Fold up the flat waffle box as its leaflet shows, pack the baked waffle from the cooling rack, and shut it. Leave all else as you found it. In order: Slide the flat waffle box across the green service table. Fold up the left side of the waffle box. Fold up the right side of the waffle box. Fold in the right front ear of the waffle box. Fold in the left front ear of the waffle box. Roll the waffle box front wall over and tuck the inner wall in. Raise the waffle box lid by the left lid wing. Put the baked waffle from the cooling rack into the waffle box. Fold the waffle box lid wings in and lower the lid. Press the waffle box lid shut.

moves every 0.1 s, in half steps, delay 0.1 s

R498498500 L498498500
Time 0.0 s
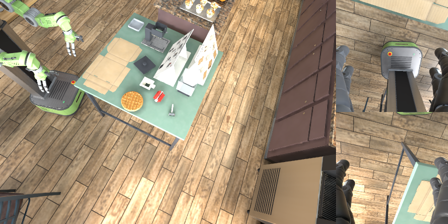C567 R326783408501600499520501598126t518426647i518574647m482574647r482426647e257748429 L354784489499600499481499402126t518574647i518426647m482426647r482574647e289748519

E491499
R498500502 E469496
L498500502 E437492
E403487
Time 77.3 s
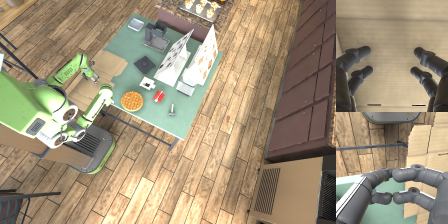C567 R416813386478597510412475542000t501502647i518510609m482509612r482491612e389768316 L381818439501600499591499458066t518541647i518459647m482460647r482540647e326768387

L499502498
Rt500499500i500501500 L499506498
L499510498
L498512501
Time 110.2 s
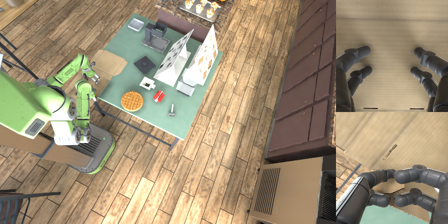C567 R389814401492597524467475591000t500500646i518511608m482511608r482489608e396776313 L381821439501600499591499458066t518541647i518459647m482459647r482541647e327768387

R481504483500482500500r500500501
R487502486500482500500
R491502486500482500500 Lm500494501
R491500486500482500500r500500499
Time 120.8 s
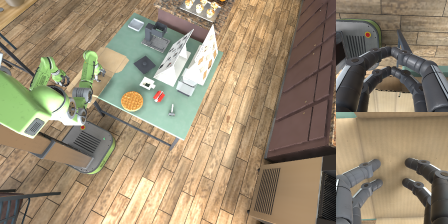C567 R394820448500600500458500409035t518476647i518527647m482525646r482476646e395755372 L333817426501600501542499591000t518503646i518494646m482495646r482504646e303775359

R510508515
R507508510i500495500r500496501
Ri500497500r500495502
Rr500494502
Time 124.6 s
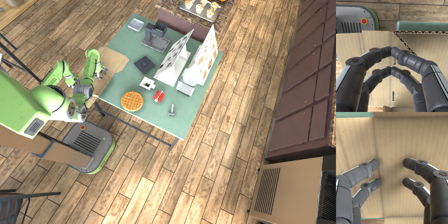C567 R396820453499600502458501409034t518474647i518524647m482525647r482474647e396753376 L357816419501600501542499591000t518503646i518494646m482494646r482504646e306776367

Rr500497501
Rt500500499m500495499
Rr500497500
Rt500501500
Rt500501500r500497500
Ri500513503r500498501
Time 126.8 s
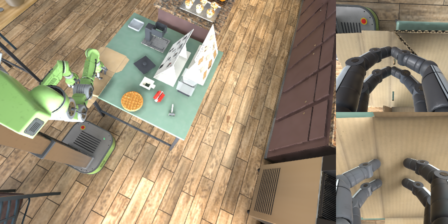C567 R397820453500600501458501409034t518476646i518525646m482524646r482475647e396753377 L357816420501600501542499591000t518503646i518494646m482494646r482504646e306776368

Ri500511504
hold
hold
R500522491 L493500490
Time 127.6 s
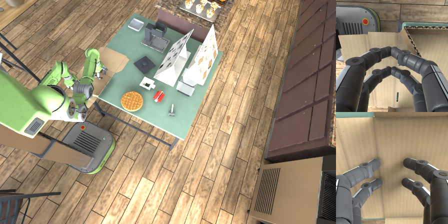C567 R397820453500600501458501409034t518476646i518525647m482524647r482475647e396753376 L355816416501600501542499591000t518503646i518494646m482494646r482504646e302776363

R500508491m500500499r500500499 L490498465t500495497i500512494m500511494r500490494
R500506491i500510502m500500499 L493498461t500507501i500496500m500496500r500506500
R499504489i500510502r500501500 L494498459t500504500i500498500m500498500r500504500
R499502489m500501500 L493500457500500500500t500508500i500492500m500492500r500509500
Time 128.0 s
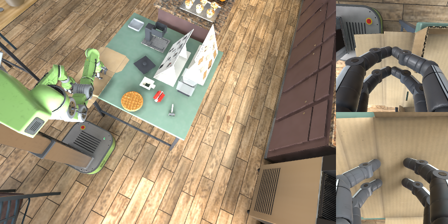C567 R397820453500600501458501409036t518476646i518527648m482524646r482475646e396753376 L352815409501600501541499591000t518507646i518493646m482493646r482507646e296775359

R499502489i500506501 L492500455502500499500t500503501i500496501m500497501r500504501
R497502490i500504500 L494500454504500498500t500508500i500492500m500492500r500508500
R497502490i500502500 L495502453504500498500t500503500i500497500m500497500r500503500
R497502490i500501500 L495502453504500498500t500508500i500492500m500492500r500508500
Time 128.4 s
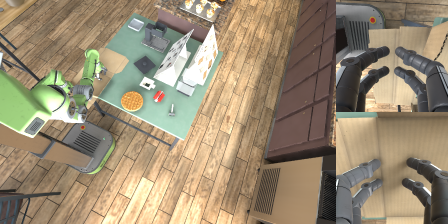C567 R396820451500600501458501409039t518476646i518531649m482524646r482476647e396754374 L351815400502600503541497591009t518513647i518488647m482488647r482512646e290775357

R497502490i500499500 L497502453504500498500t500502500i500497500m500497500r500503500
R497502490i500499499 L495504453504500498500t500507500i500493500m500493500r500507500
R497502490i500498499 L496506455504500498500t500502500i500497500m500497500r500503500
R496502491 L495508453505500497500t500507500i500492500m500492500r500508500
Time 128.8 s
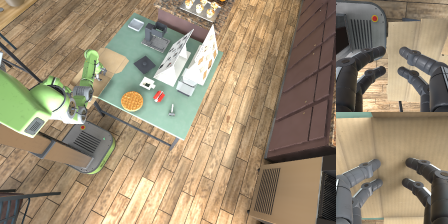C567 R396820450500600501458501409037t518476646i518528648m482524646r482476647e396754373 L350816391503600506541493591021t518519647i518482646m482482646r482518646e281774357

R496500491i500499500 L495510453507500497500t500502500i500497500m500497500r500503500
R496500491i500499500 L495512456507502497500t500507500i500493500m500493500r500507500
R496500491i500499500 L495512456505502496500t500502500i500498500m500497500r500502500
R497500490i500499500 L493514457505500496500t500507500i500493500m500492500r500507500
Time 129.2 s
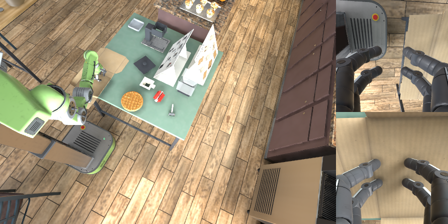C567 R395820448500600501458501409034t518476646i518526647m482524646r482476647e395755371 L349818381505599512541487590035t518526647i518475647m482475646r482525646e271773366

R497498490i500499500 L494514459507500497500t500502500i500497500m500497500r500503500
R497498493i500499500 L494514461507500497500t500507500i500492500m500493500r500508500
R497500493 L496516464505500497500t500511500i500489500m500490500r500511500
R496500491 L498520472505500497500t500516500i500484500m500485500r500516500
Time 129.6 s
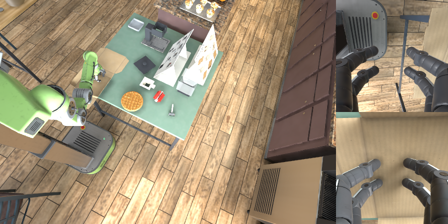C567 R394820447500600501458501409034t518476646i518525647m482524646r482476647e395756370 L348821374508598517541482589043t518530647i518470647m482470647r482530646e268772375

R496498491 L500524482505500497500t500518500i500482500m500482500r500518500
R496498491 L501526488505500497500t500518500i500481500m500481500r500519500
R497498490 L503526492505500496500t500518500i500481500m500481500r500519500
R497500490 L503528496505500497500t500518500i500481500m500481500r500519500
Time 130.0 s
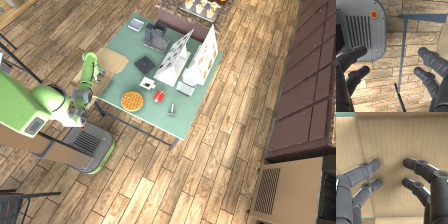C567 R393820445500600501458501409033t518476646i518525647m482524646r482476647e395756368 L347826370510597521541477588083t518550647i518451647m482451647r482549647e269772382

R498500492 L503526496504500498500t500518500i500482500m500481500r500518500
R498500492 L504526498502500499500t500510500i500487499r500513499
R498500492 L504524500t500506500r500507500
L504522503t500503499r500502500
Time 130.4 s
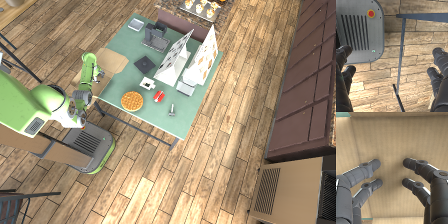C567 R392820444500600501458501409033t518476646i518525647m482524646r482476647e395757366 L348832370511596524540474588126t518572647i518427647m482427647r482573646e270773384

R499500494 L503520505t500502500i500499500
R500502496 L505514511
R498504496 L508510516
Rr500499500 L509506520t500499500
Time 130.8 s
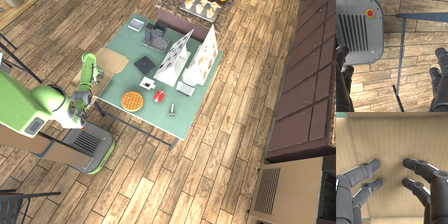C567 R392820443500600501458501409033t518476646i518524647m482524646r482476647e395757366 L349836371511597524540474588126t518575647i518426646m482426647r482574647e270773382

R500506496 L509502518
L505500511
hold
L501498502r500502499
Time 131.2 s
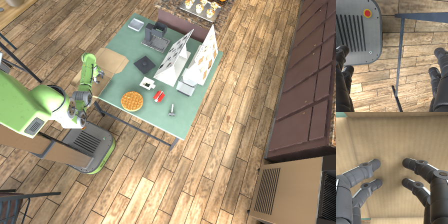C567 R392820443500600502458501409032t518476646i518524646m482524646r482475647e395757366 L350837375511597524540474588126t518573647i518426647m482426647r482573647e269773378

hold
R501508497 Lt500501499
R501512497i500501501m500501501
R501518497 Lr500502499
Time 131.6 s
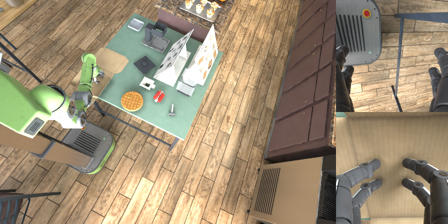C567 R392820443500600502458501409032t518476646i518524646m482524646r482475646e395757366 L350837375511596524540473588126t518573647i518426647m482426647r482573647e269773378

R500522496i500501501m500501501r500501500 L502500499500500500500r500502499
R500524496 Lt500501500r500501500
Ri500502501 Lt500501500r500499500
R500526496m500502501
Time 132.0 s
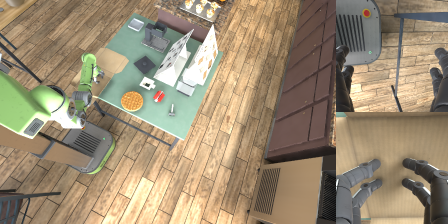C567 R392820443500600502458501409033t518476646i518524646m482524646r482475646e395757366 L351837375512596524540473588126t518574646i518426647m482426647r482575646e269773378

hold
R500526496 Lt500499500
Lr500501500
Ri500501502m500501502r500500501
Rt500499501
Lt500501500
Rt500498501
hold
Rt500498500 L501498502
Ri500501502 L501488502
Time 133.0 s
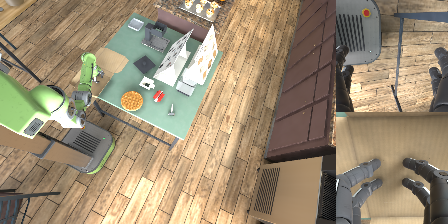C567 R392820443500600502458501409033t518476647i518525646m482525646r482476647e395757367 L351837374512596524540473588126t518574646i518426647m482426647r482574647e269773378

Rr500499501 L503478501
L504474503
L504472503
Rt500501500 L504474503
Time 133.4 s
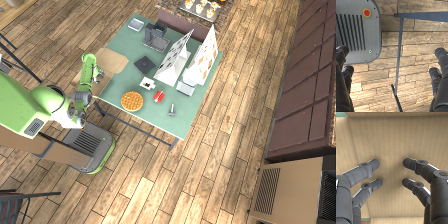C567 R392820443500600501458501409034t518475647i518524646m482524646r482476647e395757367 L351832375512596524540473588126t518574647i518426647m482426647r482574647e269773378

L504480503
L502480504
L501480502
L502478504
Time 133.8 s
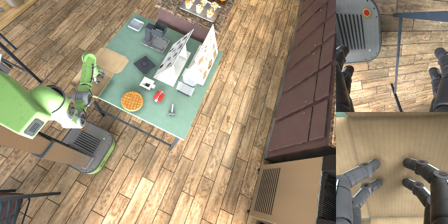C567 R392820443500600501458501409033t518475647i518524646m482524646r482476647e395757367 L351828374512596524540473588126t518574647i518426647m482426647r482573647e269773377

L503476505r500501500
L503476505
L502476508
Ri500502502 L503476510500500500500r500501499
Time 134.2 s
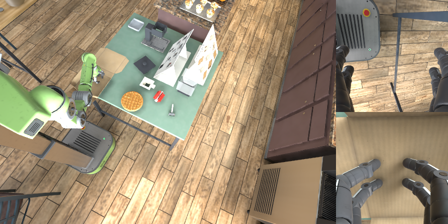C567 R392820443500600501458501409033t518476647i518524646m482524646r482476647e395757367 L351823375512596524540473588126t518573647i518426647m482426647r482574647e270773377

L504476513
L507476514t500502499
Rr500498501 L507476514
Rm500502502 L509478514
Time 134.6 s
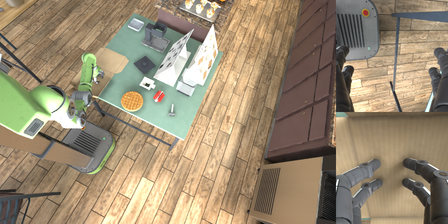C567 R392820443500600501458501409033t518476647i518524646m482524647r482476647e395757367 L352817377512596524540474588126t518573647i518426647m482426647r482573647e271773374

L510480515
L510480517t500502499
L508482516r500502499
L508484516
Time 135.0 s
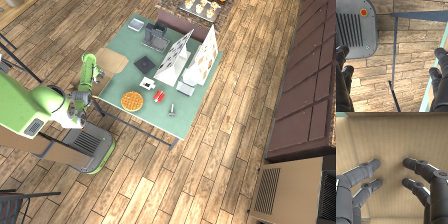C567 R392820443500600501458501409033t518476647i518524647m482524647r482476647e395757367 L354813379512596524540474588126t518574647i518426647m482426647r482574646e273773372

L509486518r500502500
L509486520
L509486520
Rr500498500 L511486523t501502500
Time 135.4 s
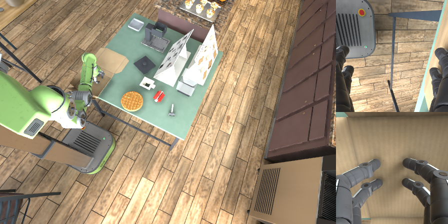C567 R392820443500600501458501409033t518476647i518524647m482524647r482476647e395757367 L355810383512596524540474588126t518574646i518426647m482426647r482574647e275774369

L512486525
L507492519
Ri500503502 Lt500502499r500502499
L502500504
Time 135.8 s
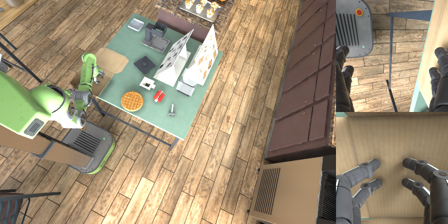C567 R392820443499600501458501409033t518476647i518524647m482524647r482475646e395757367 L357807387512596524540474588126t519574647i518426647m482426647r482574647e279774366

hold
Rm500503502 L503500505t500498500i500503500m500502500r500498499
L507496519t500495500i500505500m500505500r500495500
Rr500499501 L514492533t500493500i500507500m500507500r500493500
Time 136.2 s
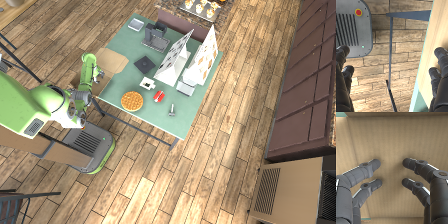C567 R392820443500600501458501409033t518476647i518524647m482524647r482475646e395757367 L357807388512596524540473588126t519571647i518429647m482429647r482571647e279774366

Rm500504501 L517490541t500490499i500510499m500510499r500490499
Ri500504502 L519490540t500492502i500516503m500514503r500486503
L518492538t500481503i500533503m500532503r500469502
L517496536t500471500i500546498m500546498r500455497
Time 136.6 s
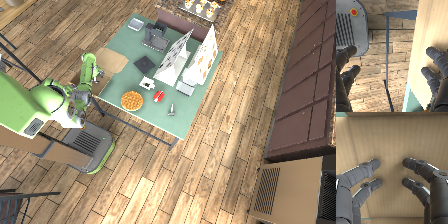C567 R392820443500600501458501409033t518476647i518525647m482524646r482476647e395757367 L361805395512596524540473588102t519559648i518441648m482441648r482558648e285775363

L515498531t500475498i500539495r500461495
L512500530t500479495i500532488m500532488r500468488
L514502529502500499500t500506498i500482500m500483499r500518500
L514504529504500498500t500523500i500480503m500481502r500520503
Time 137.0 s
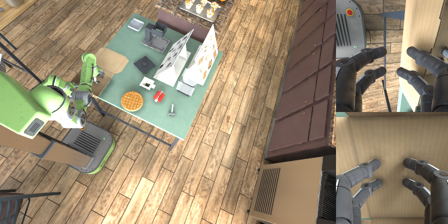C567 R392820443500600501458501409033t518476647i518525646m482525646r482476647e395757367 L364804402512596524540473588026t519528646i518486642m482485643r482514642e291776363

L513506527505500497500t500519501
L513506527505500497500t500494500i500498501m500498501r500503501
Rm500503502 L512508525507500497500t499488500i500503500
Ri500503502 L509512524507502497500t499498500i500503500m500503500
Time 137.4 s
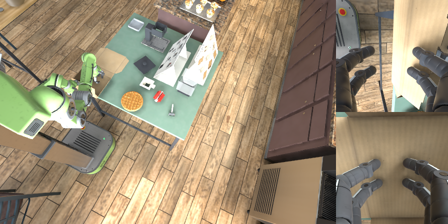C567 R392820443500600501458501409033t518476647i518525646m482525646r482476647e395757367 L367805407514595528539468586048t519532646i518467647m482468647r482532647e294777363

L508516521507502497500t500501500i500505500m500505500r500496500
L509518520507500497500t500499500
L506514513505500497500t500491498i500515496m500515496r500486496
L503510505t500481495i500527490m500527490r500473490
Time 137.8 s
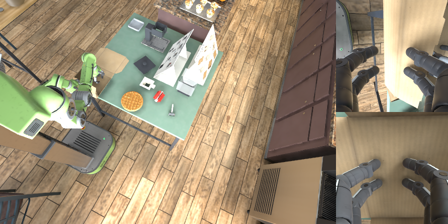C567 R392820443500600502458501409033t518476647i518524646m482524647r482475647e395757367 L368807410516593534539463584036t518526645i518474646m482474646r482526646e293778363

Lt500480494i500529488m500530488r500471488
Lt500492498i500513496m500513496r500488497
Lt500516505i500480507m500480507r500525509
Lm500479507r500531510
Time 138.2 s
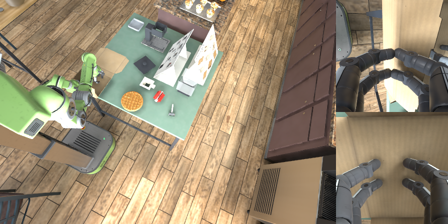C567 R392820443500600501458501409033t518476647i518525646m482524647r482476647e395757367 L368808410517593533539463584000t518511641i518496639m482493640r482505639e292778363

Lr500534507
Lt500511503i500491502r500525503
Lt500508502r500521502
Ri500504502 Lr500519501
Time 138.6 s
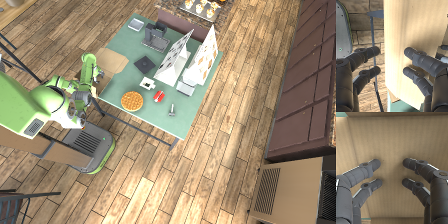C567 R392820443500600502458501409033t518476647i518524646m482524647r482475647e395757367 L368808409516593533539463584038t518527646i518473647m482473646r482529647e292778363

Rm500504502 Lt500505501
Lr500515501
hold
Lr500512501
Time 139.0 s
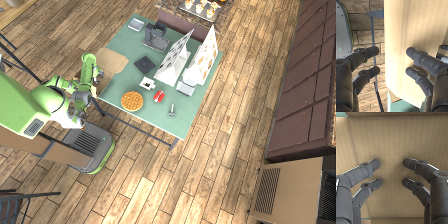C567 R392820443500600502458501409033t518476647i518524646m482524647r482475647e395757367 L368808409517593533539463584040t518529647i518473647m482473647r482532647e292778363

Lr500511501
Lr500510502
Rm500505502 Lt500502501r500509502
Lr500508502
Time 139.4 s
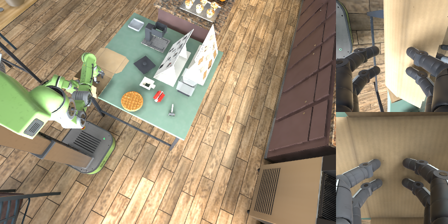C567 R392820443500600502458501409033t518476647i518524646m482524647r482475647e395757367 L368808410517593533539463584041t518530647i518473647m482473647r482532647e292778363

Lt501501500
Lr500507501
Ri500505502 Lt501500500r500506501
Lr500506501
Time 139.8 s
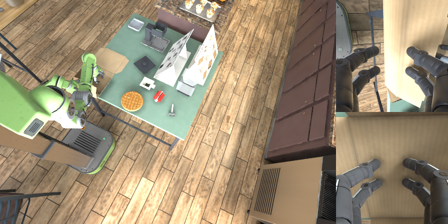C567 R392820443500600502458501409033t518476647i518524646m482524647r482475647e395757367 L368808410517593533539463584041t519529647i518473647m482473647r482531647e292778363

Lr500505501
Lt499500500r500504501
hold
Lt499500500r500504501
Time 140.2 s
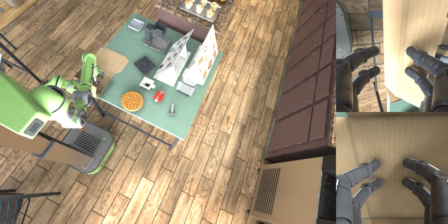C567 R392820443500600501458501409033t518476647i518525646m482525647r482476647e395757367 L368808410517593533539463584040t519529647i518473647m482473647r482531647e292778363

Lr500503500
hold
Lt500500499r500502500
hold
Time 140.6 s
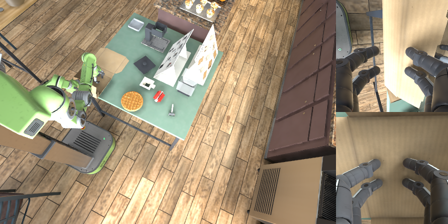C567 R392820443500600501458501409033t518476647i518525646m482525647r482476647e395757367 L368808410517593534539463584039t518528647i518473647m482473647r482530647e292778363

Lr500502501
Lr500502501
Rr500498500 Lt500500501r500501501
L497504499
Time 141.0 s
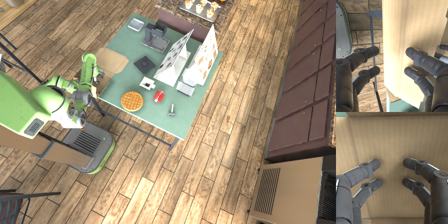C567 R392820443500600501458501409033t518476647i518525646m482525647r482476647e395757367 L368808410517593534539462584039t518528646i518473647m482473647r482529647e292778363

L495502494
L493500490500498500500r500501500
L502502504500500500500r500501500
Lr500501500
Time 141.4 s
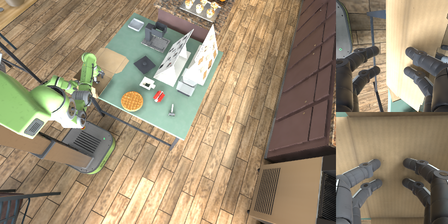C567 R392820443500600501458501409033t518476647i518525646m482525647r482475646e395757367 L367807409517593534539462584038t518527647i518473647m482473647r482528647e291778362

Lt500501500
Rr500499501
Lt500502500
Ri500504503
L498500496
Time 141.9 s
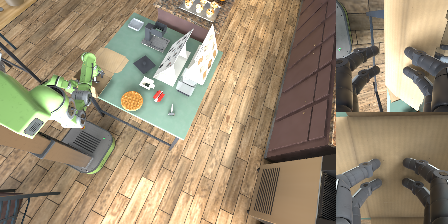C567 R392820443500600501458501409033t518476647i518525646m482525647r482475647e395757367 L367808409517593534539462584038t518527646i518473647m482473647r482528646e291778362

L496498487500500500500t500503501
L493500481502500499500
L491500480502500499500t500501500
Ri500504502 L489498481504500498500t500499500
